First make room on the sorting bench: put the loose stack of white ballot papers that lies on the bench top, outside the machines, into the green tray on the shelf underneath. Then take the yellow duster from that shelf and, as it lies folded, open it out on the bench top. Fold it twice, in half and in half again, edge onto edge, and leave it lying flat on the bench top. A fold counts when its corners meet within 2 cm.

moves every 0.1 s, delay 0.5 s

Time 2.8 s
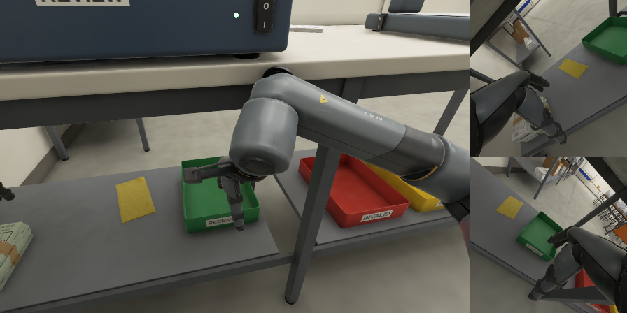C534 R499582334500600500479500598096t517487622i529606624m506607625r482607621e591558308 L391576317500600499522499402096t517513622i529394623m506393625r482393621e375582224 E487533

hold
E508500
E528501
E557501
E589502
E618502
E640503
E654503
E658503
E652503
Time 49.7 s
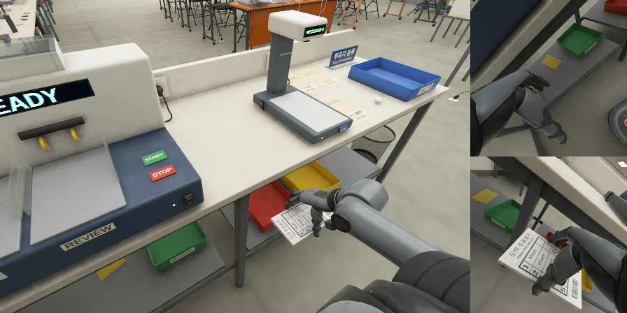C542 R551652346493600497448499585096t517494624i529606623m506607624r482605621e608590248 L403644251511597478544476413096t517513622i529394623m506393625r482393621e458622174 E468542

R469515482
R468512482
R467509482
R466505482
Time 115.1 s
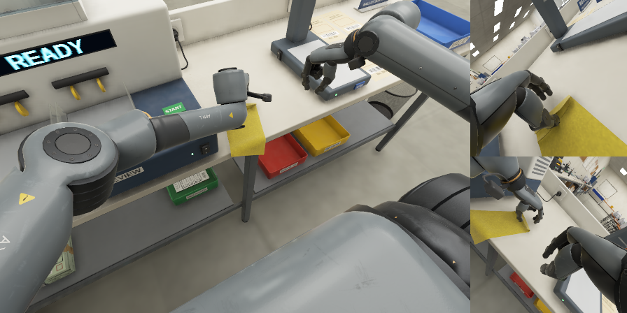C556 R555603378500600500433500574004t517532624i525561625m506544575r487540567e614563283 L504626391502598521491521403045t517484623i526422625m506422624r487460566e450560285 E472556

Re499511502 Le497505501
Re499508502 Le497505500
hold
R500501500 L500501499
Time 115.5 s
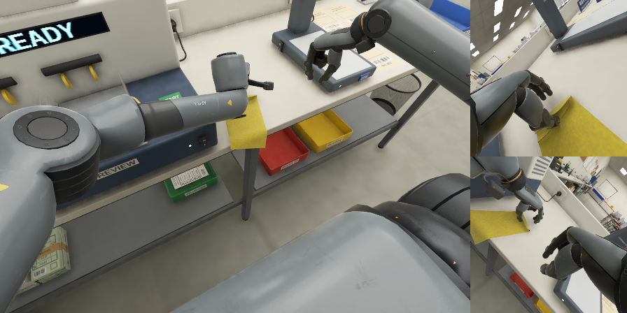C556 R555595378500600500433500574004t517532624i525561625m506544575r487540567e614561284 L504618391502598521491521403045t517484623i526422625m506422624r487460566e447554286 E472556

hold
hold
hold
L500501499499502500500t500497500i500503500m500503500
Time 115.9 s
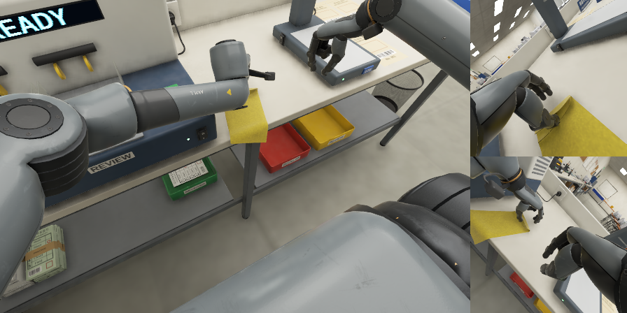C556 R555589378500600500433500574004t517532624i525561625m506544575r487540567e614560285 L504612391502598521491521403045t517484623i526422625m506422624r487460566e445551287 E472556

L500501498498503500500t500491500i499509500m500508500
L499501498497502500500t500488500i499512500m500511500
L500501498496501500500t500489500i499512500m500511500
L500501498496501501500t500499500i500501500m500501500
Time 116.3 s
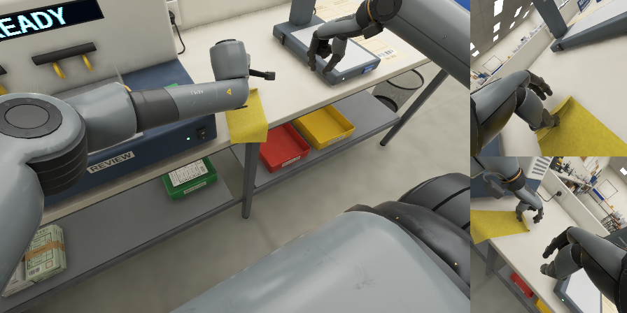C556 R555589378500600500433500574004t517532624i525561625m506544575r487540567e614560285 L504612391502598521491521403045t517484623i526422625m506422624r487460566e445551287 E472556

L500501498496500501500t500494498i500504499m500503499r500500499
L499501498496500501500t500498500i500503500m500504500r500500501
L499501498496500501500m500504500
L500500498496500501500t500499501m500502501r500500501
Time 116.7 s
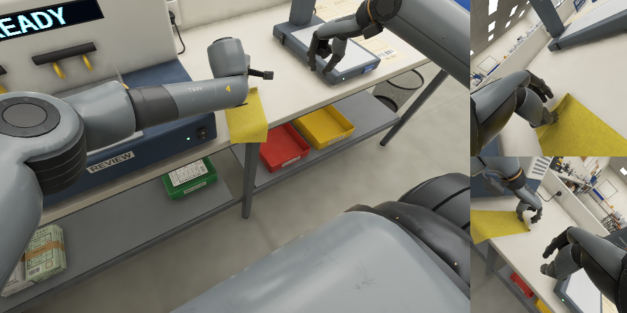C556 R555589378500600500433500574004t517532624i525561625m506544575r487540567e614560285 L504613390502598517488517402026t517474623i525432625m506431624r487460566e445551287 E472556

L500500498496500500500t500495499i500503499m500502499r500500499
L499501498496500500500t500499500i500499500m500501500
L499501498496500501500t500496499i500503499m500502499
L500500499497500501500t501491498i500505499m500504499r500500497
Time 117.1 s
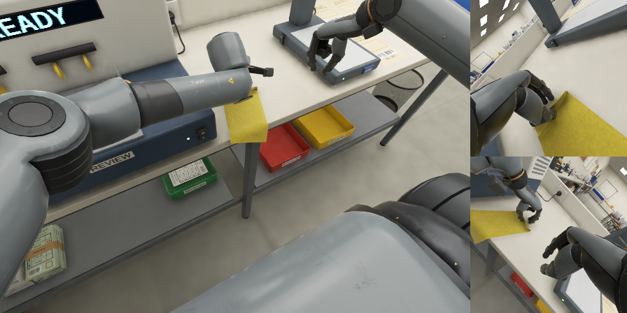C556 R555589378500600500433500574004t517532624i525561625m506544575r487540567e614560285 L504613389501599511487511401016t517470623i525437625m506436624r487460567e447550287 E472556

Lt501488496i499508498m500506498
Lt501492498i500505499r500500497
Lt500499500i500501500m500502500r500500497
Lt500502501m500499501r500500497
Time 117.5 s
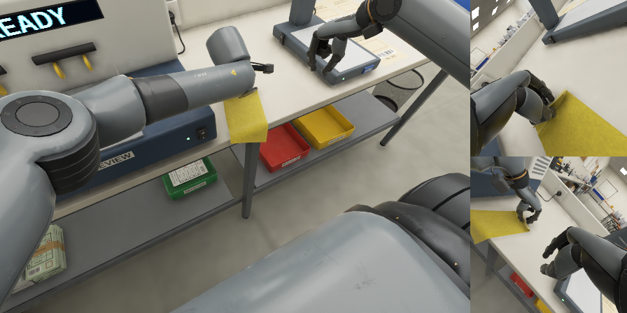C556 R555589378500600500433500574004t517532624i525561625m506544575r487540567e614560285 L504614388501600505487505401012t517467623i525439624m506438624r487460566e449550287 E472556

Lt500503501r500500497
Lt500504501i500500501r500499498
Li500499501m500499501
Lt500503501m500499501r500499501
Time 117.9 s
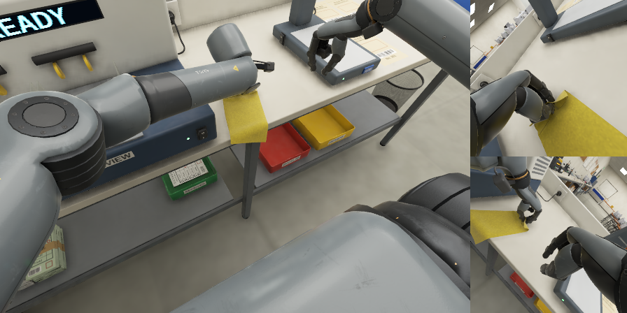C556 R555589378500600500433500574004t517532624i525561625m506544575r487540567e614560285 L504614387500600503487503401000t517459621i524444623m506444622r487460563e451551287 E472556

Lr500500503
Lt500502501
Lr500501503e498503499
Le499509500
Lr500500502e498511499
L500499501501497500500t500501500i500498500m500499500
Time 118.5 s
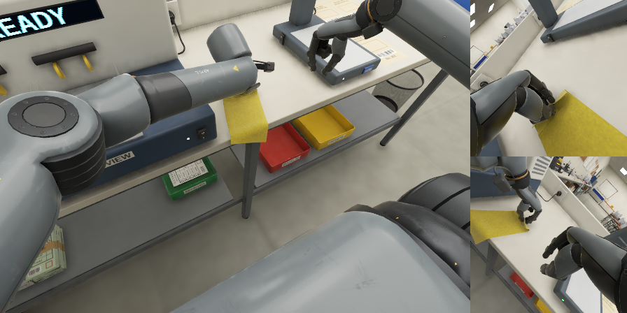C556 R555589378500600500433500574004t517532624i525561625m506544575r487540567e614560285 L504614387500600503487503401004t517463622i524443624m506442624r487459560e451551287 E472556

L501499503501495500500t500503500i500496500m500497500r500500502
L501499504501496500500t500504500i501494500m500495500r500500502
L501500503500498500500
L500500502r500500501
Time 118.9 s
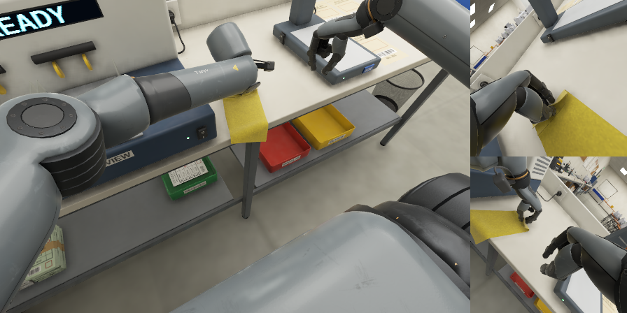C556 R555589378500600500433500574004t517532624i525561625m506544575r487540567e614560285 L504613387500600503487503401006t517465623i524443624m506442624r487460563e450552287 E472556

hold
hold
hold
L497500501
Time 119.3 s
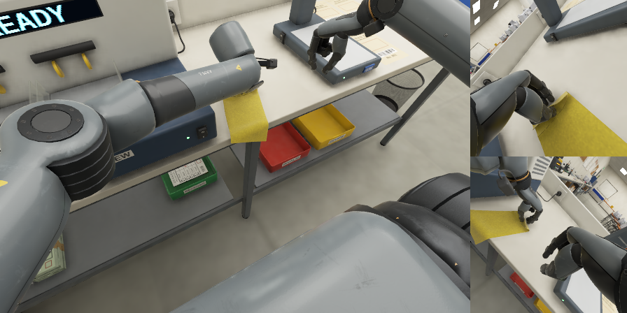C556 R555588378500600500433500574004t517532624i525561625m506544575r487540567e614560285 L504613388500600504492504400012t517468623i525440624m506439624r487459566e452553286 E472556

L493500502500499500500
L490500501500498500500e494495502
L489500501500498500500e493492501
L488499501500498500500
L490500500
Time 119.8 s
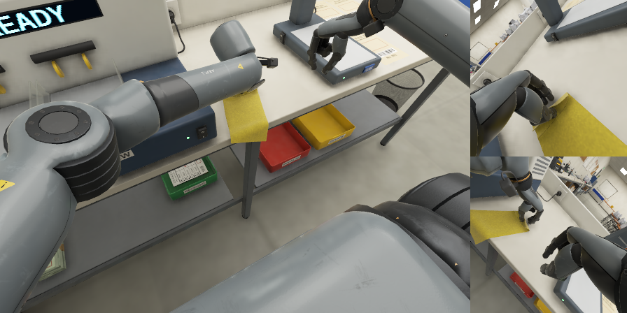C556 R555588378500600500433500574004t517532624i525561625m506544575r487540567e614560285 L504613389500600503492503400016t517469623i525437624m506437624r487459566e454553286 E472556

L494501500
hold
hold
hold
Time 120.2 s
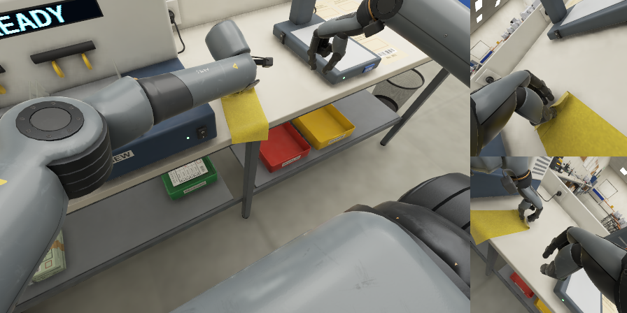C556 R555589378500600500433500574004t517532624i525561625m506544575r487540567e614560285 L500613390500600504495504400016t517469623i525437624m506437624r487459566e451552287 E472556

hold
hold
L500500500500499500500
hold
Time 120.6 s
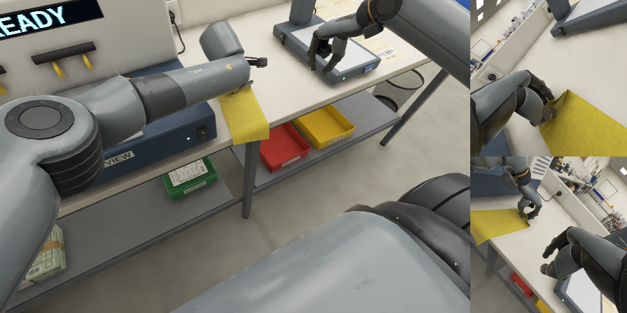C556 R555589378500600500433500574004t517532624i525561625m506544575r487540567e614560285 L498613390500600503496503400016t517469623i525437624m506437624r487459566e449552287 E472556

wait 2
L499493500t500503500i500497500m500497500
L499486501e498487500
L498482501e498482501
L496482500
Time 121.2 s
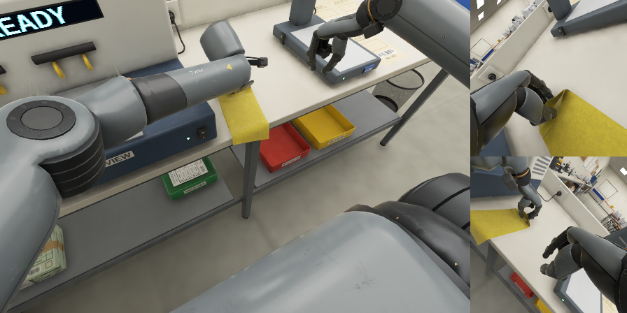C556 R555589378500600500433500574004t517532624i525561625m506544575r487540567e614560285 L498613390500600503497503400016t517469623i525437624m506437624r487459566e449552287 E472556

L493482497499500500500
L490482494498501500500
L487482492498501500500
L487483491498500500500
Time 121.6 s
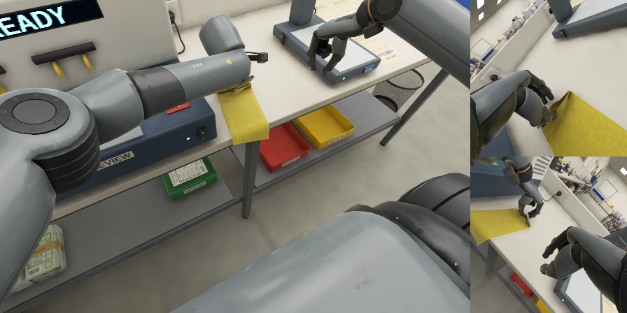C556 R555589378500600500433500574004t517532624i525561625m506544575r487540567e614560285 L498610390500600504496504400021t517472623i525434624m506434624r487459566e449550287 E472556

L492489494498500500500
hold
R500500500
hold
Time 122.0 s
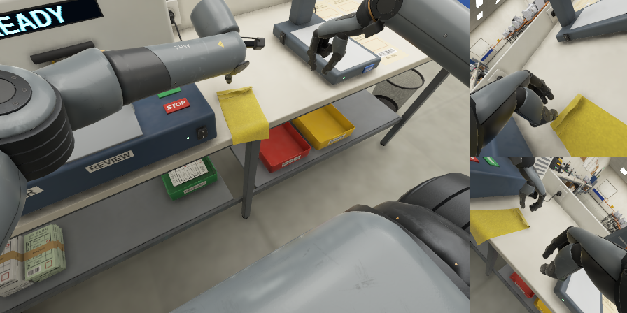C556 R555589378500600500433500574004t517532624i525561625m506544575r487540567e614560285 L494601388500600502496502400022t517472623i525434624m506434624r487459566e444543287 E472556

L500501500500499500500
L502510500500495500500
L505520499499490500500
L507524499499489500500e516509501
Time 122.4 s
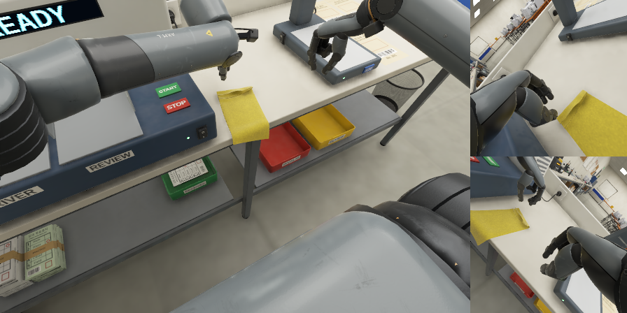C556 R555589378500600500433500574004t517532624i525561625m506544575r487540567e614560285 L491598387500600500496500400022t517472623i525434624m506434624r487459566e439540287 E472556

L506523499500490500500
L503518499500493500500
L501514499
L500511500
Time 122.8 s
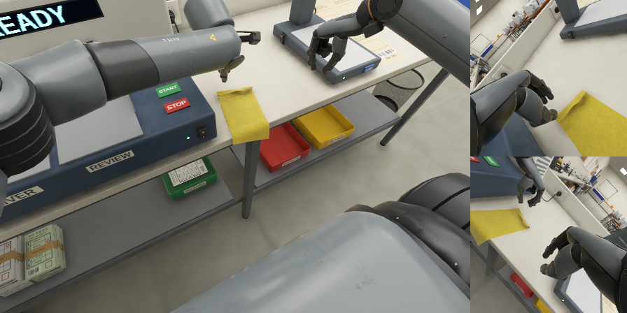C556 R555588378500600500433500574004t517532624i525561625m506544575r487540567e614560285 L492601387500600500501500400022t517472623i525434624m506434624r487459566e440541287 E472556

L500510500
L499506500
hold
hold
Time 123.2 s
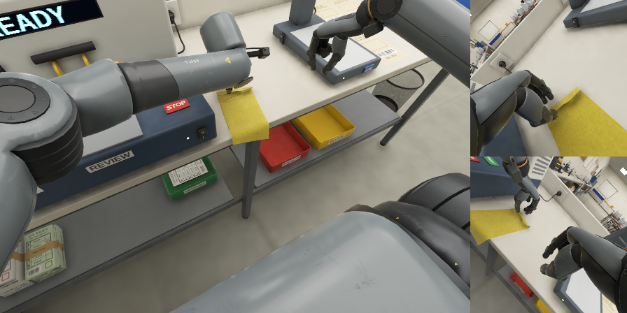C556 R555589378500600500433500574004t517532624i525561625m506544575r487540567e614560285 L494610386500600499514499401022t517472623i525434624m506434624r487459566e446545287 E472556

hold
L502500498
L503500496501500500500
L502500496504500501500
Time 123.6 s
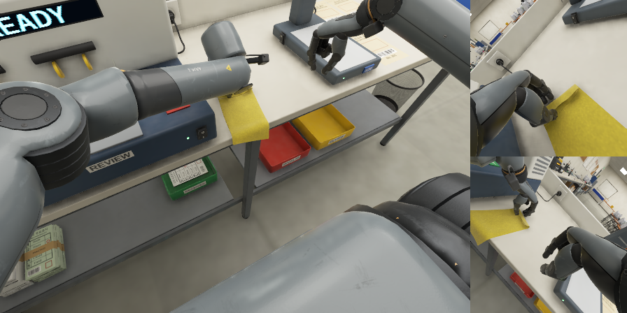C556 R555589378500600500433500574004t517532624i525561625m506544575r487540567e614560285 L494613386500600499514499401022t517472623i525434624m506434624r487459566e447548287 E472556

L501500498505500501500
L501501499504500500500
hold
hold
Lt500501500
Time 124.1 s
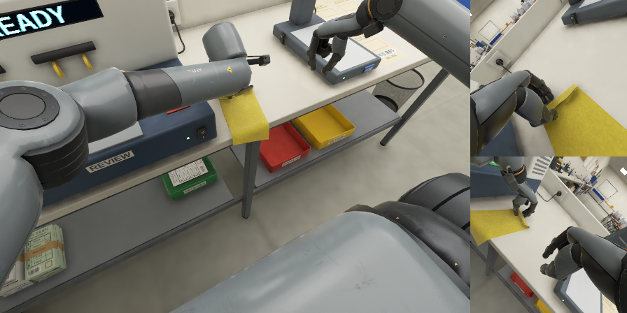C556 R555589378500600500433500574004t517532624i525561625m506544575r487540567e614560285 L495613385500600500514500401022t517472623i525434624m506434624r487459566e446547287 E472556

Lt500499500i500502500m500502500
L500501500499500500500i500501500m500501500
Lt500493499i500503499m500503499r500500499
Lt500497500i500502500m500502500r500500501
